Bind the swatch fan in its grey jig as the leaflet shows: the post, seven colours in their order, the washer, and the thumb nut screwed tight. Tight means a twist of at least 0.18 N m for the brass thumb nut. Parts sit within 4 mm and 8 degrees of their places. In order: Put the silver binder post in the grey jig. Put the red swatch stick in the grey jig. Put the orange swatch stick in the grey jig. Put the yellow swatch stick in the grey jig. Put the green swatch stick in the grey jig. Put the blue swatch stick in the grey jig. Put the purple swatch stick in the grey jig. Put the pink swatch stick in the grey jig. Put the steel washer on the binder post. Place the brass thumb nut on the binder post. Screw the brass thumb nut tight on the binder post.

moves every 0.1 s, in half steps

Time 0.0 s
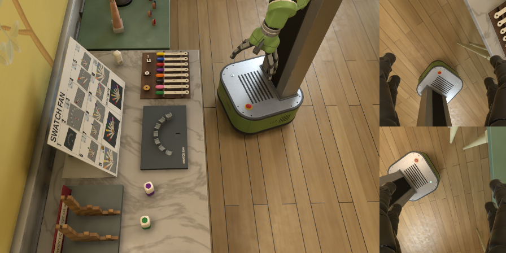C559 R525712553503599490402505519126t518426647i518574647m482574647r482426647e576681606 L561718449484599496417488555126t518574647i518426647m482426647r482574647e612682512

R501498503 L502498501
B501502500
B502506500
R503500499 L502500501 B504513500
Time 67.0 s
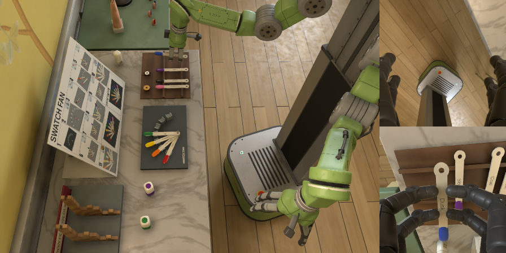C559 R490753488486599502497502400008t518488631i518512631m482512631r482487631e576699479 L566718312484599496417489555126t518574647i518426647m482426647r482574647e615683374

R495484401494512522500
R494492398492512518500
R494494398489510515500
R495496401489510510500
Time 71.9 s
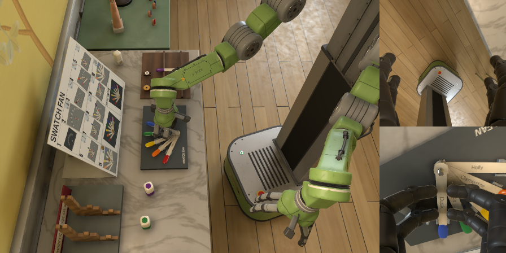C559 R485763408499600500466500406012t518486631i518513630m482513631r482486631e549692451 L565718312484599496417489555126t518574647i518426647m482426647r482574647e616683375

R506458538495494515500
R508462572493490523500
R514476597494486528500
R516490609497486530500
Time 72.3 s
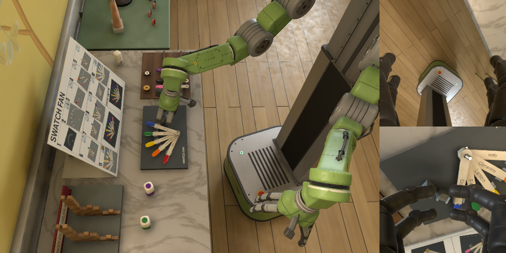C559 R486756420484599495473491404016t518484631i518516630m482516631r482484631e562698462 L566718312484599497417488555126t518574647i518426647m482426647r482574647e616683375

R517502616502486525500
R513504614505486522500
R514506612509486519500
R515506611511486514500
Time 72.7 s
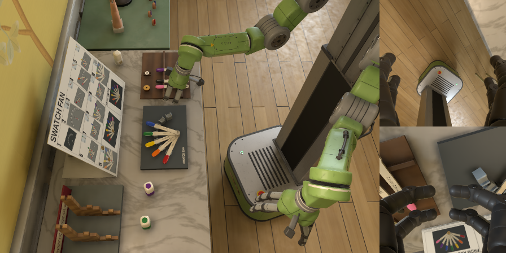C559 R488756444469595494485489402016t518484631i518516630m482516631r482484631e580704474 L566718312484599496417489555126t518574647i518426647m482426647r482574647e615683374

R515506611513486510500
R515506611513486506500
R517506611512486499500
R516508609510486493500
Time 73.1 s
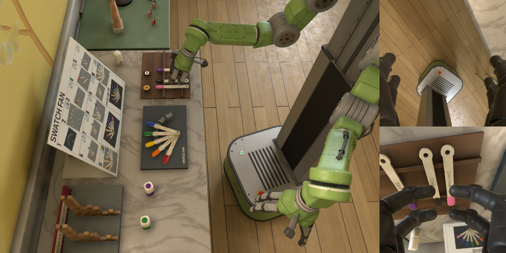C559 R491757467466594498496496400016t518484631i518516630m482516631r482484631e589704477 L566718312484599496417488555126t518574647i518426647m482426647r482574647e615683374

R513508594508488493500
R508506577506490492500
R506502545
hold
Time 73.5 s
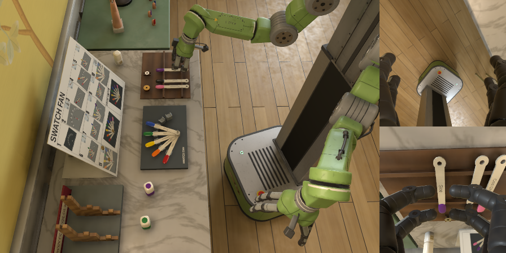C559 R493759483470595499503500400016t518484631i518516630m482516631r482484631e588704478 L565718312484599496417489555126t518574647i518426647m482426647r482574647e615683374

R504500502501500498500
hold
hold
R495510502501500489500
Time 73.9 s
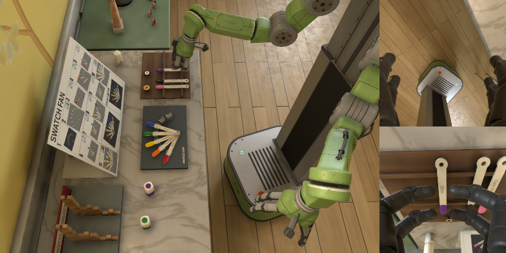C559 R493759483471596499503500400016t518484631i518516630m482516631r482484631e588703478 L566718312484599496417489555126t518574647i518426647m482426647r482574647e615683374

R488520501500500476500
R487524500501500470500
R491524500501500470500
R497524501501500474500
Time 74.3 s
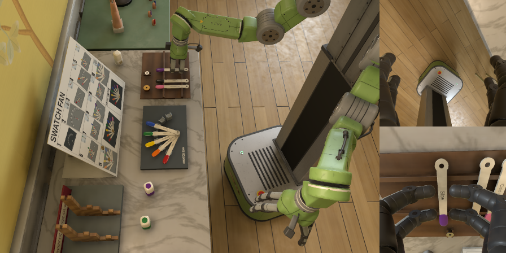C559 R491764483490600500503500400016t518484631i518516630m482516631r482484631e574702478 L565718312484599496417489555126t518574647i518426647m482426647r482574647e615683374

R502522501501500478500
R502518501
R502512501
R503506499500500500500
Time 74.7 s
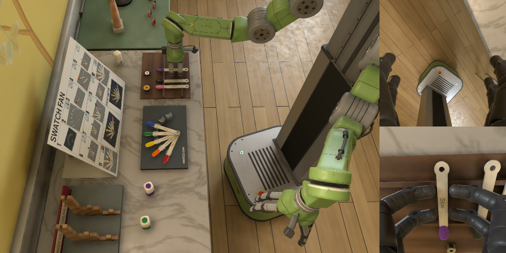C559 R491768483500600500504500400016t518484631i518516630m482516631r482484631e568701479 L565718312484599496417489555126t518574647i518426647m482426647r482574647e616683375

hold
R500500500
hold
Rt500504500i500497500m500497500r500503500
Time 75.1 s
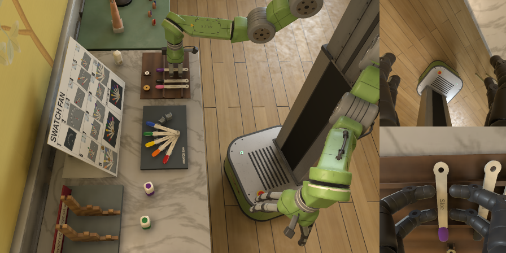C559 R491768483500600500503500400016t518484631i518516630m482516631r482484631e568701479 L565718312484599496417489555126t518574647i518426647m482426647r482574647e615683374

Rt500506500i500495500m500495500r500506500
Rm500495500
Rt500504500i500495500m500495500r500506500
Rt500500499i500498499m500497498r500503498
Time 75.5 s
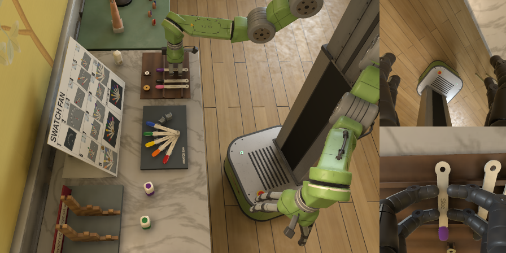C559 R491768483500600500504500400008t518489631i518513631m482513631r482488632e568701479 L566718312484599496417489555126t518574647i518426647m482426647r482574647e615683374

Rt500502497i500495496m500494496r500505496
Ri500494496r500506496
R502500501t500503497m500493496r500507496
Rt500504498i500493496r500508496
Rm500492496
